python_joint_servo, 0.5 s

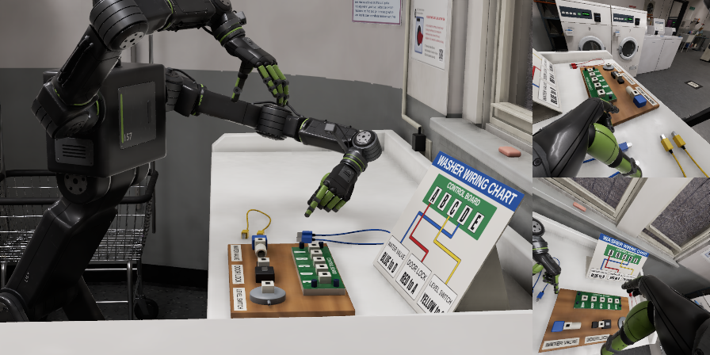R joints 132 23 -94 106 -86 87 -97, 427 -19 1235, 0 0 -100, 100 0 0, 96, tips 15 -12 123, 21 106 124, 4 106 125, -13 107 122, -28 104 102. L joints 67 38 -69 57 124 -92 -44, 470 198 942, -62 -19 -76, -29 96 0, 72, tips 15 12 123, 15 -106 124, 6 -43 74, -10 -40 66, -21 -39 60. Torso joints 453. Base. Camera 1174 -1719 1478, -39 90 -22, 92 40 0
right.servo_j([2.303, 0.396, -1.643, 1.848, -1.506, 1.513, -1.695])
right.gripper.move(0.096)
right.move_thumb(0.015, -0.012, 0.123)
right.move_index(0.021, 0.106, 0.124)
right.move_middle(0.004, 0.106, 0.125)
right.move_ring(-0.013, 0.107, 0.122)
right.move_little(-0.028, 0.104, 0.102)
left.servo_j([1.166, 0.670, -1.212, 0.997, 2.160, -1.613, -0.768])
left.gripper.move(0.072)
left.move_thumb(0.015, 0.012, 0.123)
left.move_index(0.015, -0.106, 0.124)
left.move_middle(0.006, -0.043, 0.074)
left.move_ring(-0.010, -0.040, 0.066)
left.move_little(-0.021, -0.039, 0.060)
torso.move(0.453)
base.move(0.000, 0.000, 0.000)

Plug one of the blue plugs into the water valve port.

left.servo_j([1.139, 0.665, -1.210, 0.986, 2.152, -1.593, -0.785])
left.gripper.move(0.052)
left.move_thumb(0.015, -0.001, 0.125)
left.move_index(0.015, -0.091, 0.125)
